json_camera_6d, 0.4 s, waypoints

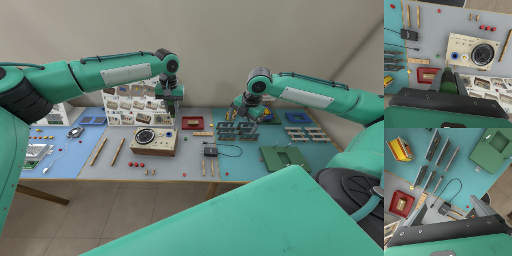R 222 -19 582, 0 66 76, 64 58 -50, 110. L -91 -80 584, -2 69 73, -100 -8 5, 29. Base. Head -20 49. Camera 611, 0 -66 -75
{"right": {"position": [0.222, -0.019, 0.582], "rotation": [0.766, -0.483, 0.423, 0.643, 0.580, -0.501], "gripper": 0.110}, "left": {"position": [-0.091, -0.080, 0.584], "rotation": [-0.089, 0.724, -0.684, -0.996, -0.079, 0.046], "gripper": 0.029}, "base": [0.000, 0.000, 0.000], "head": [-0.351, 0.849]}

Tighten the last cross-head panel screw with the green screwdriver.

{"right": {"position": [0.221, -0.019, 0.581], "rotation": [0.758, -0.492, 0.427, 0.652, 0.572, -0.498], "gripper": 0.110}, "left": {"position": [-0.089, -0.086, 0.577], "rotation": [0.234, 0.712, -0.662, -0.972, 0.173, -0.158], "gripper": 0.000}, "base": [0.000, -0.001, 0.000], "head": [-0.352, 0.849]}
